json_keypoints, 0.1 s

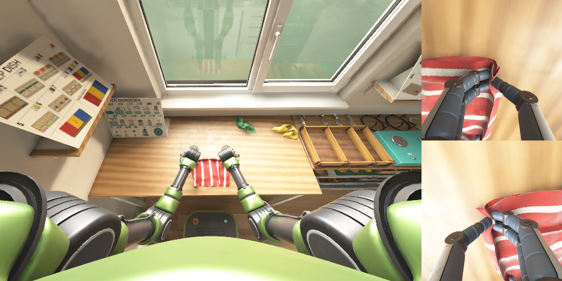R 501 -97 797, -1 1 -100, -99 15 1, 0, tips 0 -7 144, 12 8 145, -12 8 146. L 499 106 798, -1 0 -100, 100 10 -1, 0, tips 0 6 144, 12 -10 146, -12 -9 145. Base. Head 0 58. Camera 100 0 1708, 53 0 -85, 0 -100 0
{"right": {"points": [502.1, -97.9, 917.2, 510.6, -98.8, 797.1, 490.8, -95.8, 797.3], "thumb": [0.0, -7.1, 144.0], "index": [11.5, 7.8, 145.0], "middle": [-11.5, 7.6, 146.1]}, "left": {"points": [500.7, 106.2, 918.2, 509.1, 106.9, 798.0, 489.2, 104.9, 798.3], "thumb": [0.0, 5.9, 143.5], "index": [11.5, -9.9, 145.9], "middle": [-11.5, -8.6, 145.4]}, "base": [0.0, 0.0, 0.000], "head": [-0.001, 1.013]}

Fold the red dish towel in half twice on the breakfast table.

{"right": {"points": [500.5, -98.0, 917.1, 508.5, -99.3, 796.9, 488.7, -96.3, 797.2], "thumb": [0.0, 18.8, 127.1], "index": [11.5, -11.8, 135.0], "middle": [-11.5, -15.2, 134.5]}, "left": {"points": [498.8, 107.0, 917.6, 506.6, 107.8, 797.4, 486.7, 105.8, 797.8], "thumb": [0.0, -19.5, 127.6], "index": [11.5, 11.1, 135.4], "middle": [-11.5, 12.0, 135.7]}, "base": [0.0, -0.1, 0.000]}
